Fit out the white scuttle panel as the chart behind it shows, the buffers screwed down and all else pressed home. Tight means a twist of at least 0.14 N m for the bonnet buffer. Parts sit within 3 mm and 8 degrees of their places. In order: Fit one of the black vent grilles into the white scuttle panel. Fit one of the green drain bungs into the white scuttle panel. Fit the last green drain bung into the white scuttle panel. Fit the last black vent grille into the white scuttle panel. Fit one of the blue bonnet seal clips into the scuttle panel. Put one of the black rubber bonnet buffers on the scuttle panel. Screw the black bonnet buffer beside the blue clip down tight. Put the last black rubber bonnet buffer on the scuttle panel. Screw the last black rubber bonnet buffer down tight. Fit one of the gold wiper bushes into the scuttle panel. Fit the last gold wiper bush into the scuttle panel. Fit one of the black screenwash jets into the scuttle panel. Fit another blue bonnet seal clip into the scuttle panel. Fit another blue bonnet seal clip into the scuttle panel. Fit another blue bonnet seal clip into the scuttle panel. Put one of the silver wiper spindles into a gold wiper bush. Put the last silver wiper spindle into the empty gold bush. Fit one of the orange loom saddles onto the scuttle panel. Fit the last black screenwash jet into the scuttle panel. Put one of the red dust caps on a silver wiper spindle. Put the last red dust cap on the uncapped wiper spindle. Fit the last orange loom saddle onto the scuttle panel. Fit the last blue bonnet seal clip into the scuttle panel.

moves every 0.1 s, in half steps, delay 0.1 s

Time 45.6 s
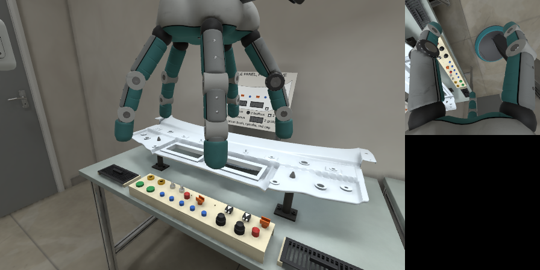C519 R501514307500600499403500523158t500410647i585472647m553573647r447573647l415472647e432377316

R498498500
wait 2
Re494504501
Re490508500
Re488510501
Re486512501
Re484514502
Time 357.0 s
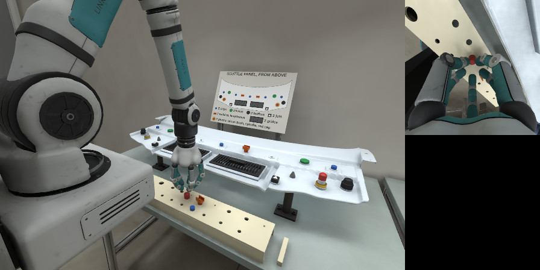C519 R487598398500600500584500446029t500478646i521493647m513518647r487518647l479493647e468442366

R500528498
R500520498
R500512498
R501504498
R501500498
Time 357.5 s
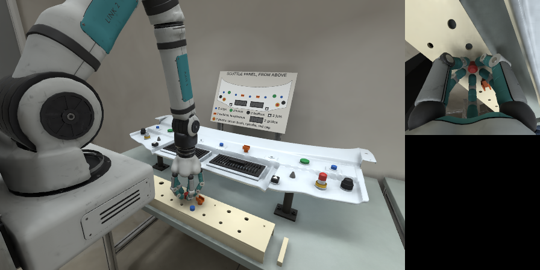C519 R487605398500600500584500446029t500478646i521493647m513518647r487518647l479493647e470445370

hold
Rt500501500i499500500m499499500r501499500l502501500
Rt500504500i495501500m497496500r503496500l505502500
Rt500504500
Rt500505500i495502500m497496500r503496500l505502500
Rt500505500i495502500m497496500r503496500l505502500
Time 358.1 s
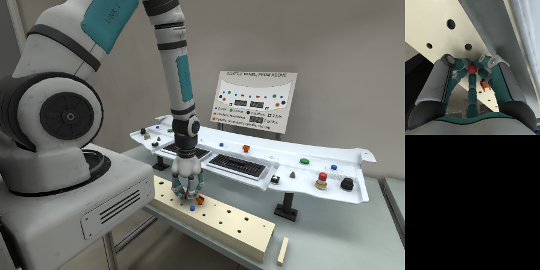C519 R487605398500600500584500446021t500481646i517494647m511515647r489515647l483495647e470446371

Rt500505500i495502500m497496500r503496500l506502500
Rt500501499i497501498m498497498r502498498l504501498
Rt500504497i492503495m496493495r505494495l508502495
Rt500505496i491503494m495493494r505493494l509502493
Ri492503495m495494496r504494496l508502495
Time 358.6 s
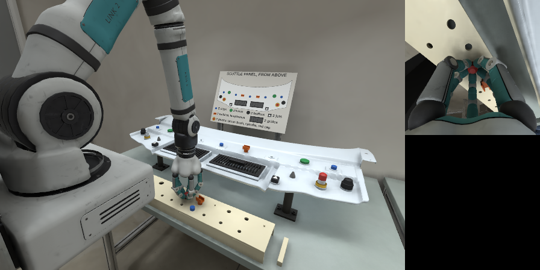C519 R487605398500600500584500446017t500483646i516495647m510513647r491513646l485495647e470446371

hold
Rm496494497
Rt500504498l508503496
R500496498t500506497i491503495m495492495r506493496l510503495
R500488498t500510495i485505491m491487491r509488492l515505491
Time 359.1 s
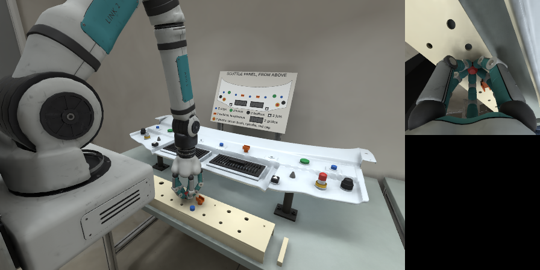C519 R487605398500600500584500446016t500484646i516495646m509513646r490513646l485495646e470445370

R500474498t500512493i481506488m489484488r511485489l519506488
R496454501t500512493r511485489
R487440507
R469438524
R452442541
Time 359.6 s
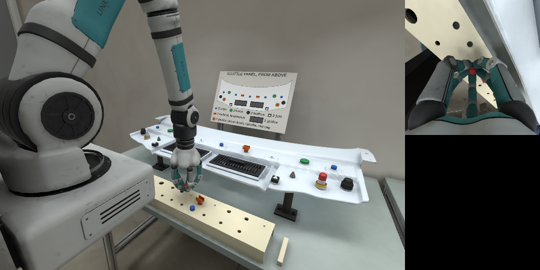C519 R485594399500600500584500446015t500485645i515495646m509513646r491512646l486495646e462438362

R442442549
R437438553
R436438557
R436440559
R438446565
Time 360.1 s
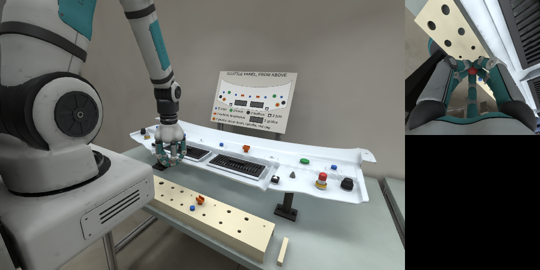C519 R469578414501600500584499446015t500485645i515495646m509513646r491512646l486495646e450433356

R439452571
R443460578
R447468583
R452476588
R455482592
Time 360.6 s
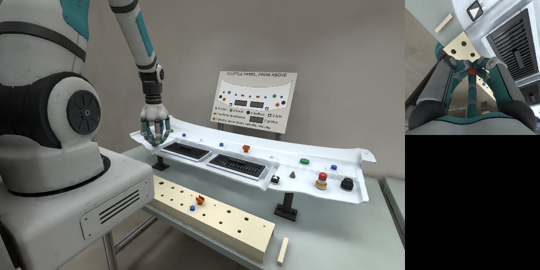C519 R452567436500600500584499446015t500485645i515495646m509513646r491512646l486495646e444436363

R455486594
R455486594
R457486593
R457486591
R459488584i482505489r512486489l518507488
